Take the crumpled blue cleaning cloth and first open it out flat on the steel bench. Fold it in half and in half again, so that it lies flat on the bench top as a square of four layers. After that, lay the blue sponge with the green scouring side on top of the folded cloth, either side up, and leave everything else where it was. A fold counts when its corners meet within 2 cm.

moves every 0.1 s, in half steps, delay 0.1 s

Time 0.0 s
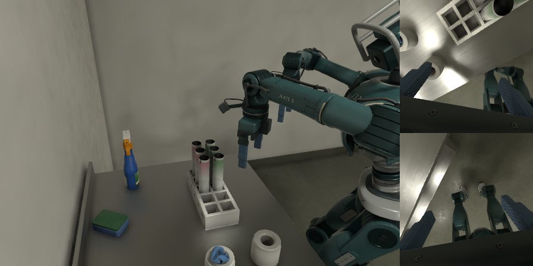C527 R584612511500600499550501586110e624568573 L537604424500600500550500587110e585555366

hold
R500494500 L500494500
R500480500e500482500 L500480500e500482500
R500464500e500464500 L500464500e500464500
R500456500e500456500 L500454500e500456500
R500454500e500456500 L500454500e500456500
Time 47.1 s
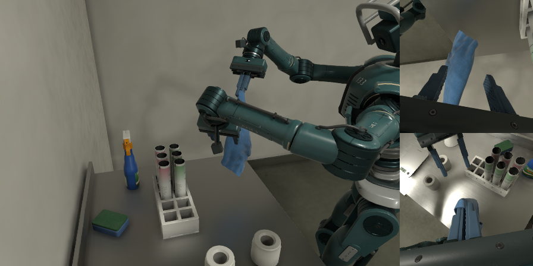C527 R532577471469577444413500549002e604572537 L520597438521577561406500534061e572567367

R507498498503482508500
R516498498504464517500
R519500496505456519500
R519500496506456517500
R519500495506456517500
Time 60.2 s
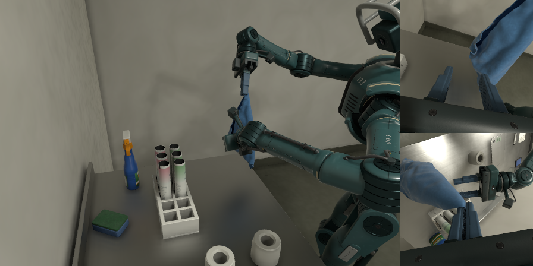C527 R537578478492575435522437425002e605567541 L531612457489554584598491519045e587577356

R497500503499496504500 L512504496514506514500
R498500499499498502500
hold
L502500501500500500500
hold
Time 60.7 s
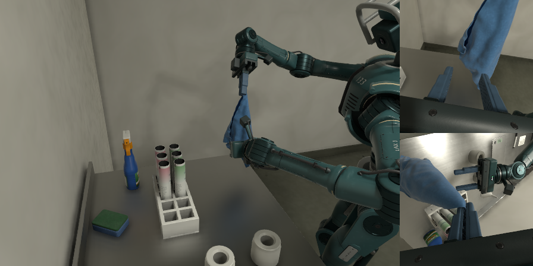C527 R536578479491574434528438427002e604568541 L534613456487542590599500514045e593581353

L500500500
hold
hold
hold
hold
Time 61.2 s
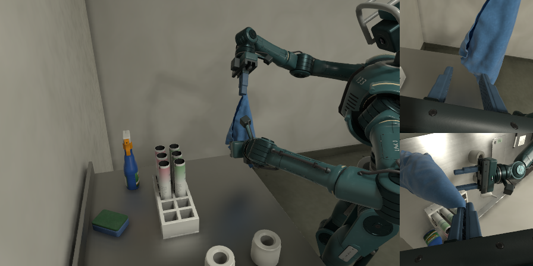C527 R536578479491574434528438427002e604568541 L534613456487542590599500514045e593581353

hold
hold
hold
hold
hold
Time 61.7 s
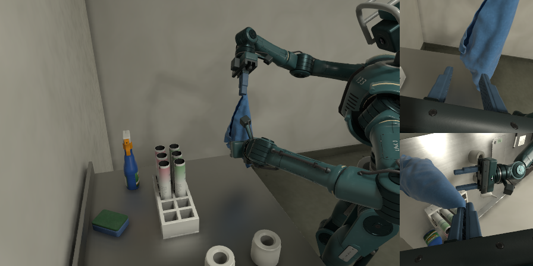C527 R536578479491574434528438427002e604568541 L534613456487542590599500514045e593581353

hold
hold
hold
hold
hold
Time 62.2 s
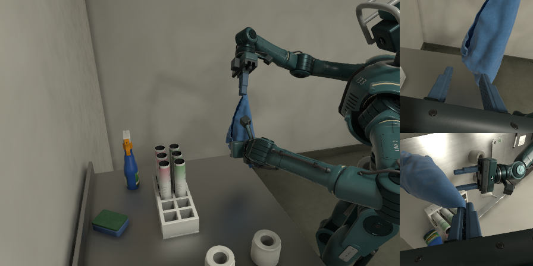C527 R536578479491574434528438427002e604568541 L534613456487542590599500514045e593581353

hold
hold
hold
hold
hold
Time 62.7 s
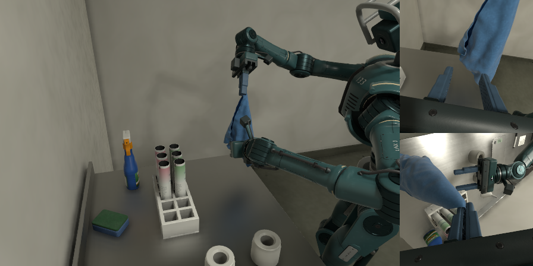C527 R536578479491574434528438427002e604568541 L534613456487542590599500514045e593581353

hold
hold
hold
hold
hold
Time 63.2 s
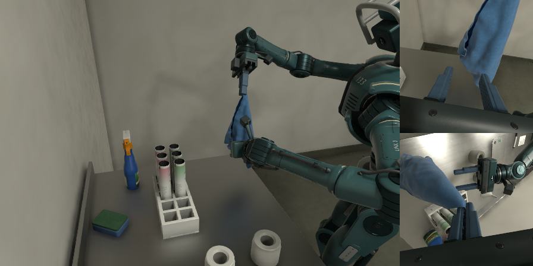C527 R536578479491574434528438427002e604568541 L534613456487542590599500514045e593581353

hold
hold
hold
hold
hold
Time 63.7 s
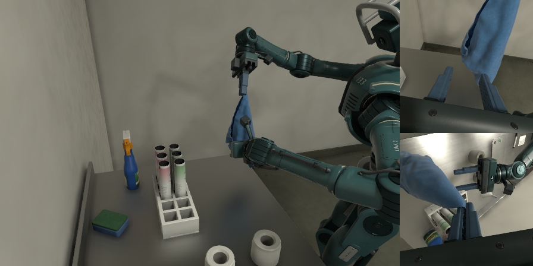C527 R536578479491574434528438427002e604568541 L534613456487542590599500514045e593581353

hold
hold
hold
hold
hold
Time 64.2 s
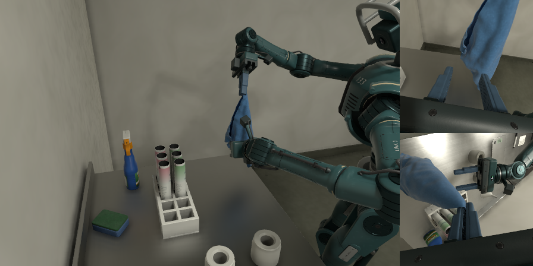C527 R536578479491574434528438427002e604568541 L534613456487542590599500514045e593581353

hold
hold
hold
hold
hold
